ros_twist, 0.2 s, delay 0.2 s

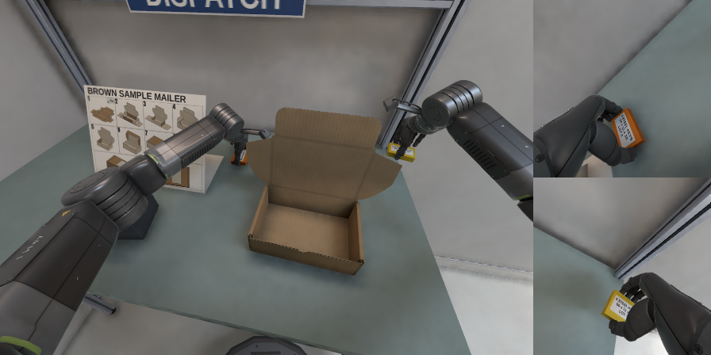R 602 -407 103, 1 -1 -100, 91 -40 1, 47, tips 16 17 124, 21 79 125, 4 79 125, -12 79 122, -27 75 109. L 687 83 17, 2 12 -99, -98 18 0, 68, tips 15 -9 124, 20 -93 128, 4 -91 125, -13 -91 121, -28 -92 108. Base. Head -1 42. Camera 103 -3 492, 70 -1 -71, -1 -100 0

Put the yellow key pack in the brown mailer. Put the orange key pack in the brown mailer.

right_twist: {linear: {x: -0.206, y: -0.025, z: 0.100}, angular: {x: 0.03, y: -0.01, z: 0.33}}
right_gripper: {position: 0.032}
right_thumb: {thumb_x: 0.000, thumb_y: 0.000, thumb_z: 0.000}
right_index: {index_x: 0.000, index_y: 0.000, index_z: 0.000}
right_middle: {middle_x: 0.000, middle_y: 0.000, middle_z: 0.000}
right_ring: {ring_x: 0.000, ring_y: 0.000, ring_z: 0.000}
right_little: {little_x: 0.000, little_y: 0.000, little_z: 0.000}
left_twist: {linear: {x: 0.000, y: 0.000, z: 0.000}, angular: {x: 0.00, y: 0.00, z: 0.00}}
left_gripper: {position: 0.053}
left_thumb: {thumb_x: 0.000, thumb_y: 0.000, thumb_z: 0.000}
left_index: {index_x: 0.000, index_y: 0.000, index_z: 0.000}
left_middle: {middle_x: 0.000, middle_y: 0.000, middle_z: 0.000}
left_ring: {ring_x: 0.000, ring_y: 0.000, ring_z: 0.000}
left_little: {little_x: 0.000, little_y: 0.000, little_z: 0.000}
cmd_vel: {linear: {x: 0.000, y: 0.000}, angular: {z: 0.00}}
head: {pan: 0.00, tilt: 0.00}
